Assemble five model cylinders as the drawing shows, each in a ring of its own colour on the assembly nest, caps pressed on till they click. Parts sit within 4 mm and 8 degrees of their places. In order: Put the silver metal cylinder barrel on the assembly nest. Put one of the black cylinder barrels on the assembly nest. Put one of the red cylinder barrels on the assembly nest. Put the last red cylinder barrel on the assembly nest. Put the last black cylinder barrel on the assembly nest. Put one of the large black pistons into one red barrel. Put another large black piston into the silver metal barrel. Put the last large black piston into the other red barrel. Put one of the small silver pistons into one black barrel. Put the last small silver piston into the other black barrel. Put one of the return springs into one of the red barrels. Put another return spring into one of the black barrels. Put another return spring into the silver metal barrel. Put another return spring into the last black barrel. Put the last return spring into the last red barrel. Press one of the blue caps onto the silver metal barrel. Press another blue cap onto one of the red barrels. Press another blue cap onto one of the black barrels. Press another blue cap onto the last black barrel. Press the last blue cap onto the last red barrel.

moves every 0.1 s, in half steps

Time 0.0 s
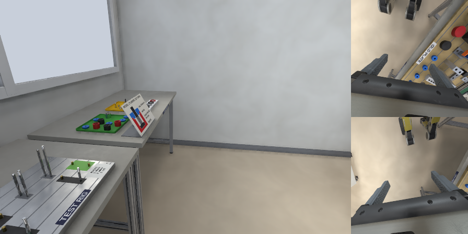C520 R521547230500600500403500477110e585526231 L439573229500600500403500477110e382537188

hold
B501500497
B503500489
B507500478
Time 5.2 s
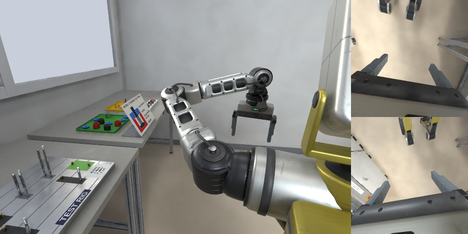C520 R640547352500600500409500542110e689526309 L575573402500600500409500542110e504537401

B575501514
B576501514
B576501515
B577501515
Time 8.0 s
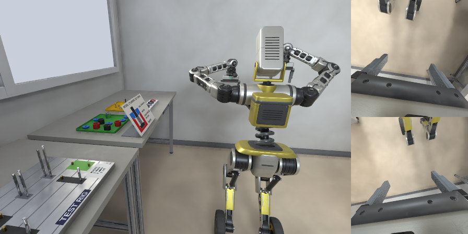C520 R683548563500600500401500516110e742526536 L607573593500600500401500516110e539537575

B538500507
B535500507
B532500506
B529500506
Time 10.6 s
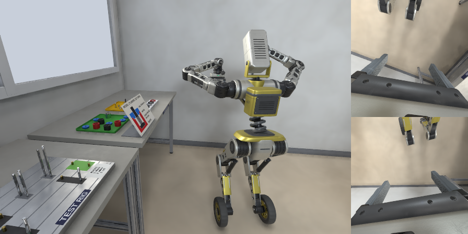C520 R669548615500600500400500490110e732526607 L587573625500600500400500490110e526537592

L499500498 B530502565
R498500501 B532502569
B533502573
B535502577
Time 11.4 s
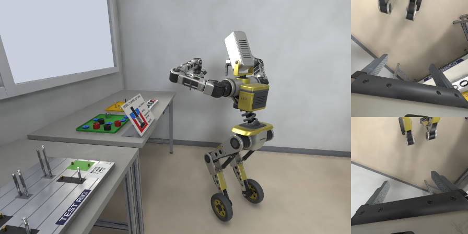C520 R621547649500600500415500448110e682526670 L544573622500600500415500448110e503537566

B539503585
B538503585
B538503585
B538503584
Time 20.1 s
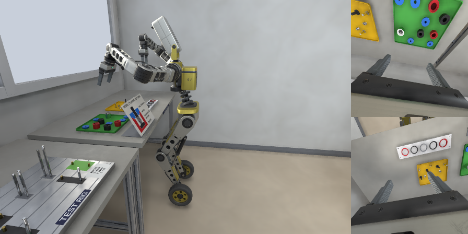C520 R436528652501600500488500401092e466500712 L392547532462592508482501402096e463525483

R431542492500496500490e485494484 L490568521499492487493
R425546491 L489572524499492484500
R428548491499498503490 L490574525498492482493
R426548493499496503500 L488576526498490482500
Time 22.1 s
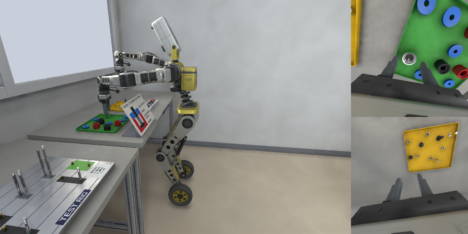C520 R386560646500600500496500400040e443513689 L384598549500600500504500400058e438536501

hold
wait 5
L500510500
L501520502
L501530502
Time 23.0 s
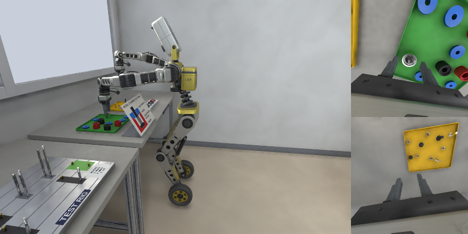C520 R386560646500600500496500400040e443513689 L384601549500600500504500400058e438537501

L500532500
L500526500
L500520500500498500500
L500510500
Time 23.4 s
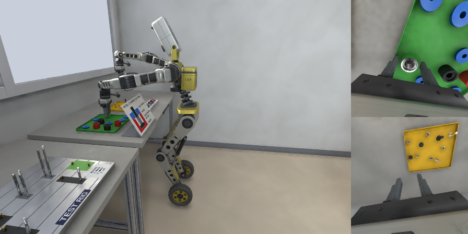C520 R386560646500600500496500400040e443513689 L385606549500600500505500400058e437539502

hold
L500502500500500500494
hold
L500500500500500500494
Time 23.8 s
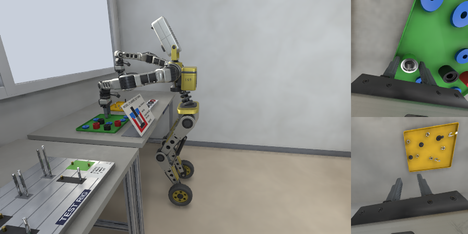C520 R386560646500600500496500400040e443513689 L385607549500600500505500400046e437539502

hold
L500500500500500500494
hold
L500500500500500500494
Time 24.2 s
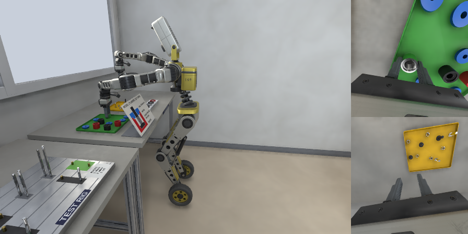C520 R386560646500600500496500400040e443513689 L385607549500600500505500400038e437539502

hold
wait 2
L500486500500500500494
L500472500
L500454500
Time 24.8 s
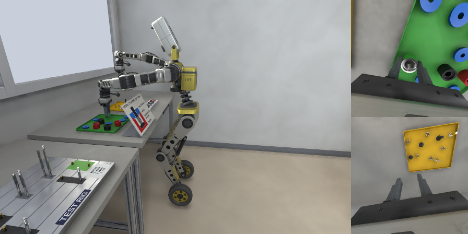C520 R386560646500600500496500400040e443513689 L385604549500600500505500400039e437538501

L503444505
L518440521500502500500
L534446542500504500500
L548466560500504500500
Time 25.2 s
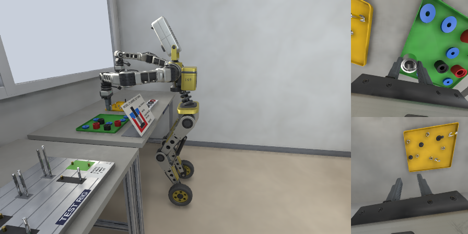C520 R386560646500600500496500400040e443513689 L388592554499600500503500400039e438534501

L555488567499504498500
L559498569499506498500e482492521
L560500571500506500500
L561500570500504500500
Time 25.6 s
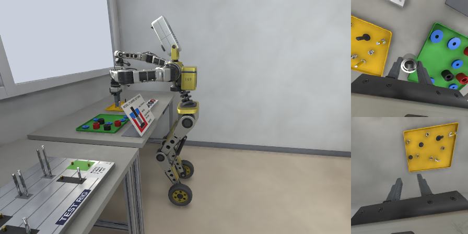C520 R386560646500600500496500400040e443513689 L400590569499600500499500400039e434532505

L560502568502504499500
L559500569502506499500
L560500571500506500500
L561500573500506500500
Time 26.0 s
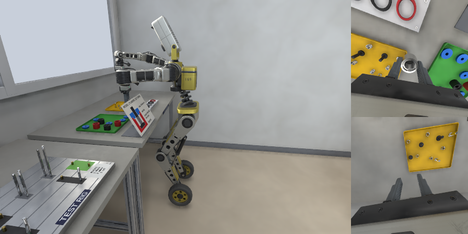C520 R386560646500600500496500400040e443513689 L413590584499600500496500400039e429533514

L561500573
L560500571502504499500e473496565
L560500571502506499500
L558498572500506500500
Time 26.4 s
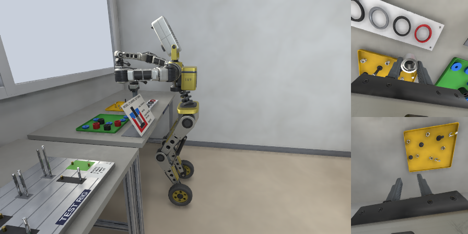C520 R386560646500600500496500400040e443513689 L426590600500600500492500400039e423533528

L558498572500504500500
L557500570500504500500
L558502568502506499500
L550508560
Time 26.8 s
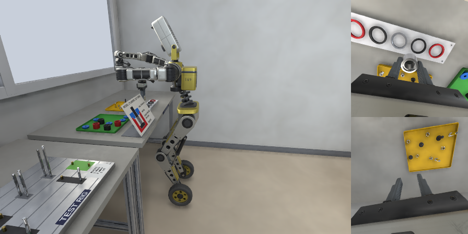C520 R386560646500600500496500400040e443513689 L439590615500600500488500401039e420533546

L542516551502504499500
L532528534
L518534521500502500500
L509532511
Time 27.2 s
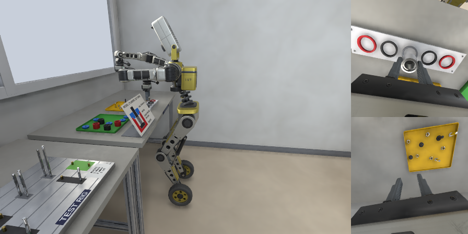C520 R386560646500600500496500400040e443513689 L446596623500600500486500401039e420537556

L505524504
L503514501
L500504500
hold
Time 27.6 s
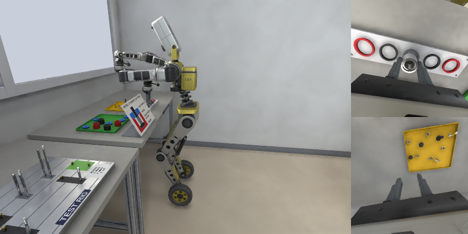C520 R386560646500600500496500400040e443513689 L446599624500600500486500401039e420539557

hold
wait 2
L499504498
L500508496
L501510494
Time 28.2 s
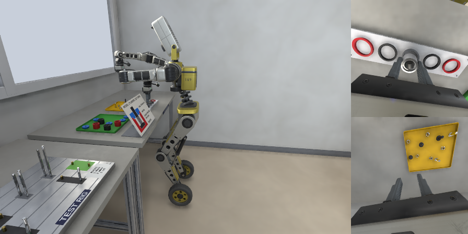C520 R386560646500600500496500400040e443513689 L446600623500600500486500401039e420539557

L501510494
L501510497
L500510500
L500510500
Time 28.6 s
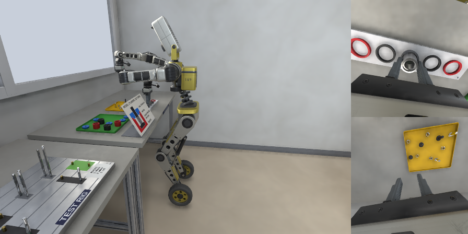C520 R386560646500600500496500400040e443513689 L446602623500600500486500401039e420540556

L500510500
L500510500
L500496500
hold
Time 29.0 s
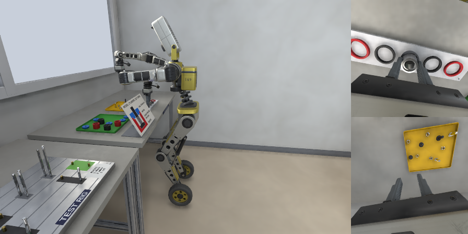C520 R386560646500600500496500400040e443513689 L446603623500600500486500401039e420541556

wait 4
L498500501
L498502501
L500504500
L500506500
hold
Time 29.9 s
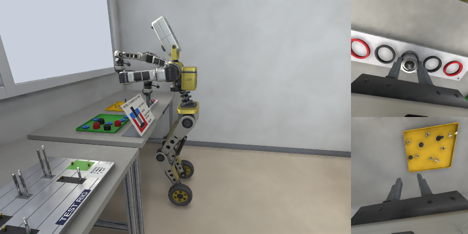C520 R386560646500600500496500400040e443513689 L446603623500600500486500401039e420541556

L500504500
L498504501
L498504501
L498504501
hold
L500500500
hold
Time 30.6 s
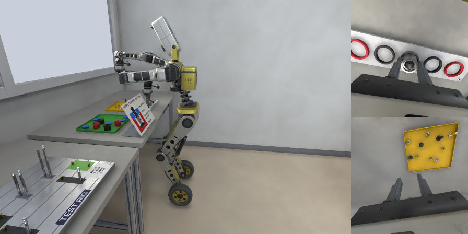C520 R386560646500600500496500400040e443513689 L446604623500600500486500401039e420541556

hold
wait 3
L498500501500500500518
hold
L500500500
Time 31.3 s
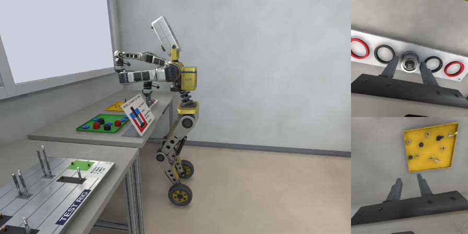C520 R386560646500600500496500400040e443513689 L446604623500600500486500401057e420541556

hold
L500498500
L500490500
L500482500
L500478500
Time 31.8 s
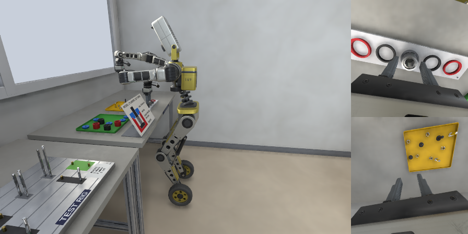C520 R386560646500600500496500400040e443513689 L446601623500600500486500401057e420540556

L500478500
L500480500
L500484500
hold
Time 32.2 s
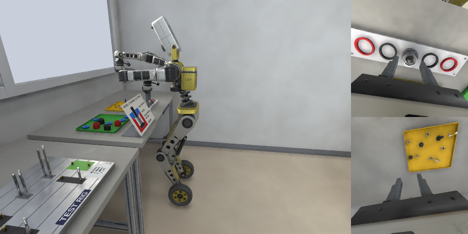C520 R386560646500600500496500400040e443513689 L446597623500600500486500401057e420538556

hold
hold
L496492490
L491484482
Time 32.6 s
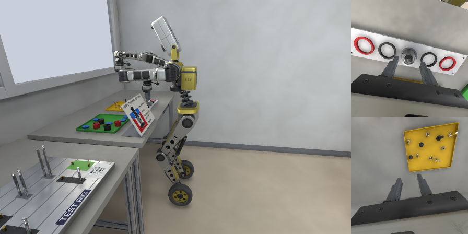C520 R386560646500600500496500400040e443513689 L446596622500600500486500401057e420537555

L482478471500498500500
L474474462
L465474446500496500500
L458480434500494500500
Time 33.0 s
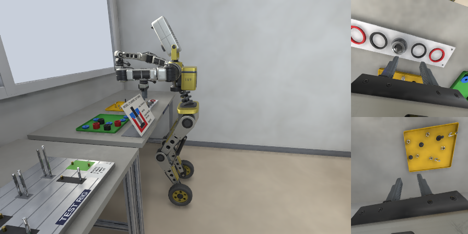C520 R386560646500600500496500400040e443513689 L439591612500600500489500401057e420534545

L454488428500494500500
L453494423500494500500
L452498421498492501500
L449498421498490501500
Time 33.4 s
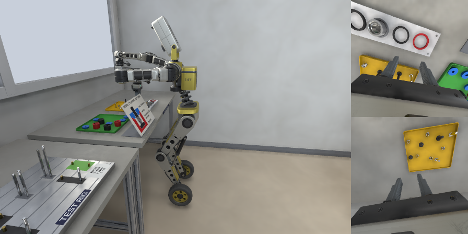C520 R386560646500600500496500400040e443513689 L429590595499600500494500400057e424533526

L449500421499492498500
L450500423499492498500
L452502421500492500500
L451500420498490501500
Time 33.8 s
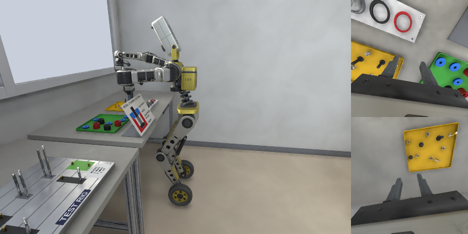C520 R386560646500600500496500400040e443513689 L419590578500600500500500400057e432533509

L449500421498490501500
L450500423500492500500
L450500423500492500500e537494455
L450500423498492501500
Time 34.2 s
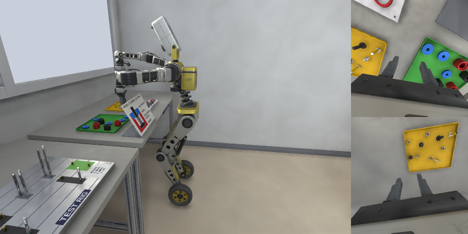C520 R386560646500600500496500400040e443513689 L408590561500600500507500400057e440533498

L450500423498492501500
L452502421500492500500
L451500420500490500500
L449500421498490501500
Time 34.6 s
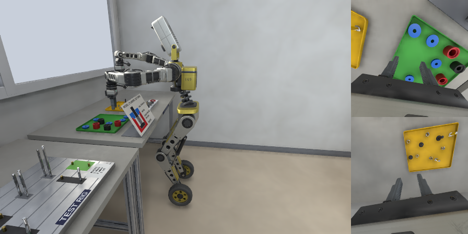C520 R386560646500600500496500400040e443513689 L398590544500600500514500401057e447533492

L450502425498492501500
L453504426500492500500
L457508433500492500500
L462514441498494501500
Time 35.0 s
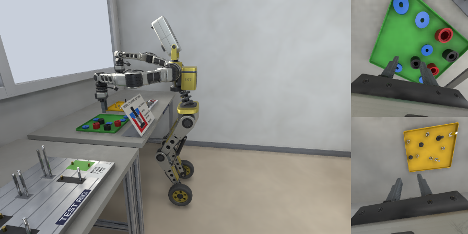C520 R386560646500600500496500400040e443513689 L388591528501600500519500402057e449534490

L471522455498496501500
L477528465500496500500
L486536478
L494544490e495506503
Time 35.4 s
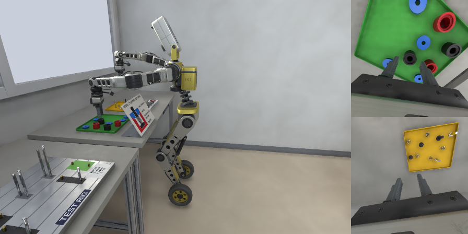C520 R386560646500600500496500400040e443513689 L384598522501600500521500402057e448536491

L497544499
L498538501
L500532500
L502522499
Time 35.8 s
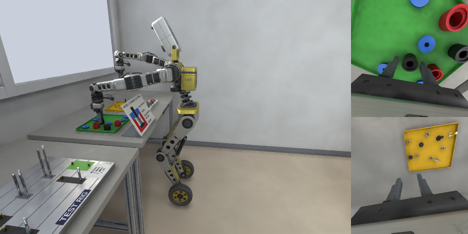C520 R386560646500600500496500400040e443513689 L383606522501600500521500402057e447537492

L502512499
hold
L500500500
L500500500500500500494
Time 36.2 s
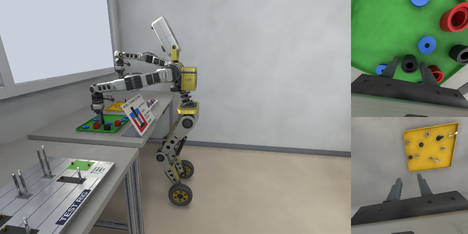C520 R386560646500600500496500400040e443513689 L384607522500600500521500402057e448538492

hold
hold
L501500502500500500494
hold
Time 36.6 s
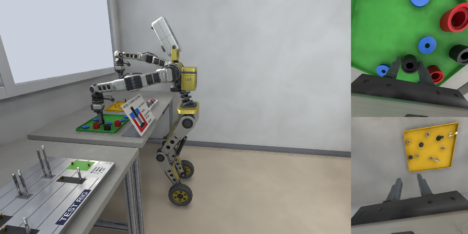C520 R386560646500600500496500400040e443513689 L384607522500600500521500402045e447538492

L500500500500500500494
hold
L500500500500500500494
hold
hold
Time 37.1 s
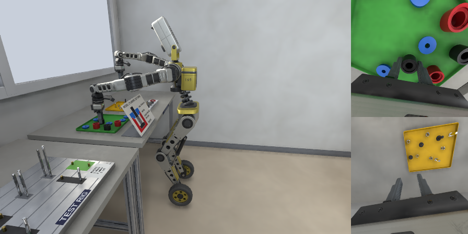C520 R386560646500600500496500400040e443513689 L384607522500600500521500402039e448538492

hold
hold
L500488500
L500474500
L498458501
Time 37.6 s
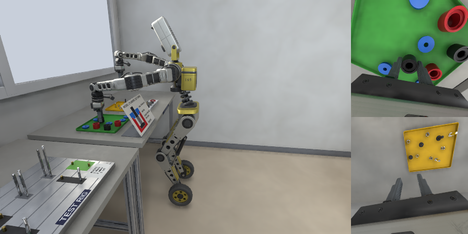C520 R386560646500600500496500400040e443513689 L384603522500600500521500402039e448537491

L498450501
L503452508
L512458519500502500500
L519466533500504500500
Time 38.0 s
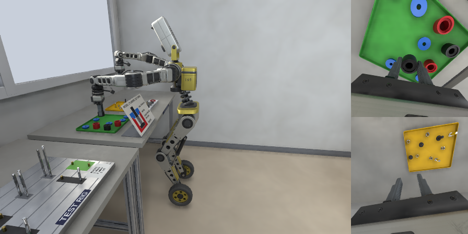C520 R386560646500600500496500400040e443513689 L385593525500600500520500402039e449534491

L529472548500504500500
L537482564500506500500
L542490573500508500500
L545498578500510500500
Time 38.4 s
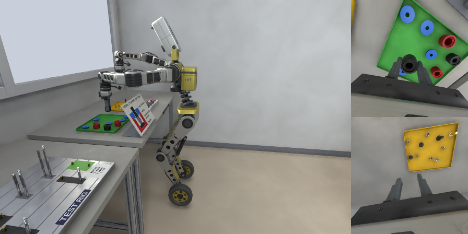C520 R386560646500600500496500400040e443513689 L393590539500600500515500401039e448533491

L547500581500510500500e481494515
L547500584502508499500
L546500582502508499500
L546502582501508497500
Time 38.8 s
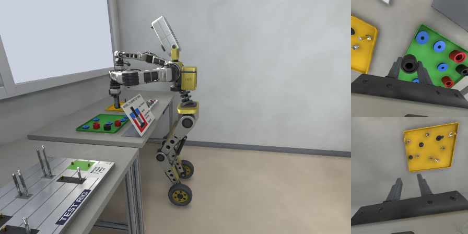C520 R386560646500600500496500400040e443513689 L403590557500600500509500400039e443533495

L546500582500510500500
L546498582500510500500
L546498582500508500500
L546500582502508499500e460496552
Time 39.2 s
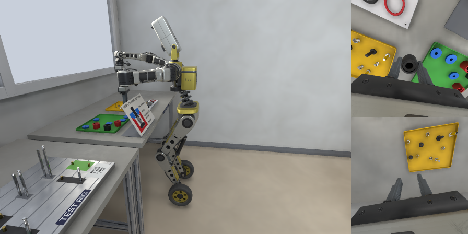C520 R386560646500600500496500400040e443513689 L413590575500600499502499400039e435533504

L546502580502510499500
L546500580500510500500
L547500581500508500500
L546500582500508500500
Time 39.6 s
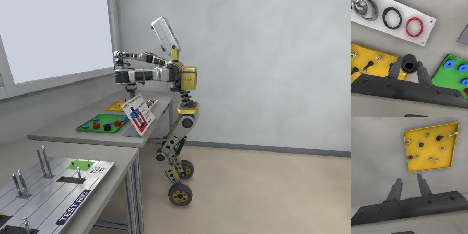C520 R386560646500600500496500400040e443513689 L423590592500600499496499400039e426533518

L546500582502508499500
L546500582502508499500
L546500582502510499500
L547502581500510500500
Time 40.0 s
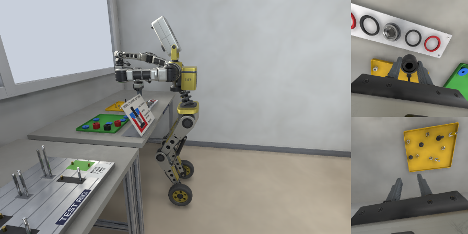C520 R386560646500600500496500400040e443513689 L432590610500600500489500401039e421534537

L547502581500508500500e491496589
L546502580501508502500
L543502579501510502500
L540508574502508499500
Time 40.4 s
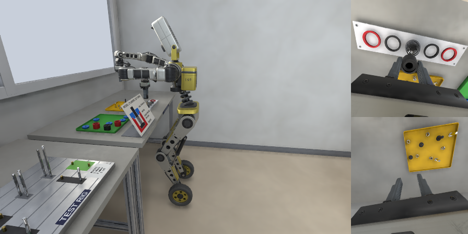C520 R386560646500600500496500400040e443513689 L442591627500600499482499402039e420533557

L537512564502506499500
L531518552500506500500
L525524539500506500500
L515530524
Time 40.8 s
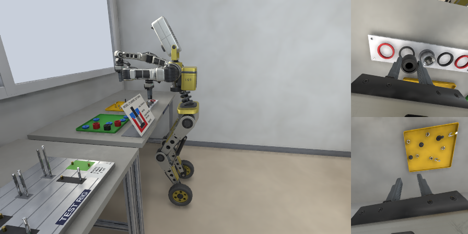C520 R386560646500600500496500400040e443513689 L448595638500600499478499402039e422536570

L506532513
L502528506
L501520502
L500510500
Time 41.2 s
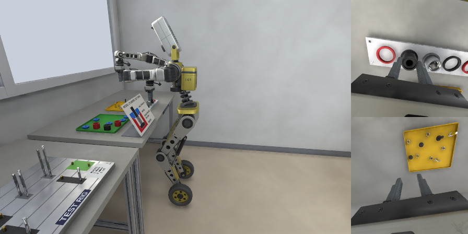C520 R386560646500600500496500400040e443513689 L449601639500600499478500402038e423539572

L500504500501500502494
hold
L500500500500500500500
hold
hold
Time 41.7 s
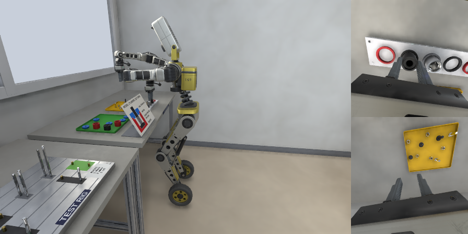C520 R386560646500600500496500400040e443513689 L449601639500600500478500402038e423539572

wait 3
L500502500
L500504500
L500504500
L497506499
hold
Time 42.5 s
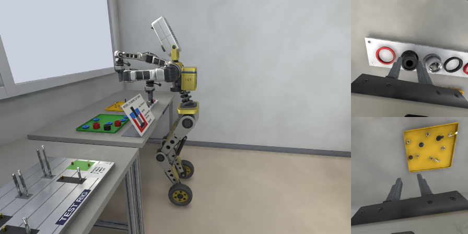C520 R386560646500600500496500400040e443513689 L449602639500600500478500402038e423540572

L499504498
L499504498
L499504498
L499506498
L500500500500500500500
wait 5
